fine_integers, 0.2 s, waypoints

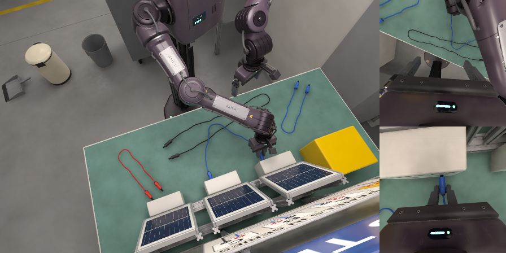R 656 -110 58, 32 -13 -94, -36 -93 0, 18. L 438 -60 351, 0 0 -100, 0 -100 0, 110. Base. Camera 689 -499 1092, -32 20 -92, 64 76 -6
65567,-10983,5781,29796,-5496,5233,1810,43781,-5998,35051,-31403,-3,5,11000,0,0,0

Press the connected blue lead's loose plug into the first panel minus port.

66682,-11403,5776,29761,-5561,5428,9,43934,-6035,34984,-31406,-4,20,11000,0,0,0
